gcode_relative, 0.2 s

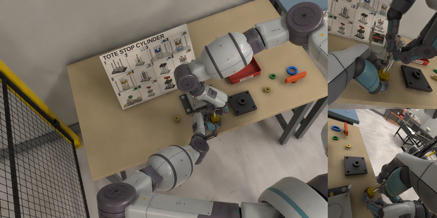R 597 65 139, 1 -1 -100, -81 -58 0, 3, tips 19 46 152, 34 67 154, 9 71 154. L 597 69 34, 3 -76 -65, -100 -4 0, 22, tips 21 -27 153, 23 -84 155, 9 -56 79. Base. Camera 121 444 1350, 44 -14 -89, -52 -85 -12

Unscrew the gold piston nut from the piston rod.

T1 G91 G1 X-0.2 Y-0.8 Z-0.1 A0.2 B0.2 C-21.8 S0.0
T1 M100 (thumb) 0.8 1.4 -0.1
T1 M100 (index) -0.1 -1.7 0.0
T2 G91 G1 X0.0 Y0.0 Z0.0 A0.0 B0.0 C0.0 S7.3
